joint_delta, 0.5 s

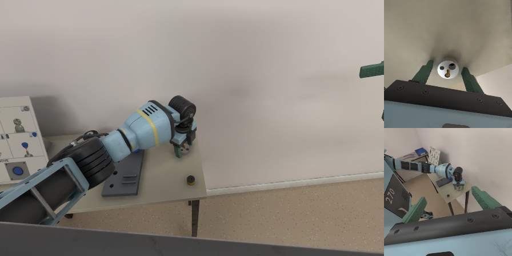R joints 62 87 -34 116 -35 62 -52, 365 -284 434, 24 88 -41, 97 -24 4, 110. L joints 67 6 -65 54 -126 87 102, 541 68 16, -1 -1 -100, 87 -50 0, 69. Torso joints 515. Base. Head 4 46. Camera 96 6 601, 69 5 -72, 7 -100 0

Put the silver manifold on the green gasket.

L500500500500500500500467 B500500500
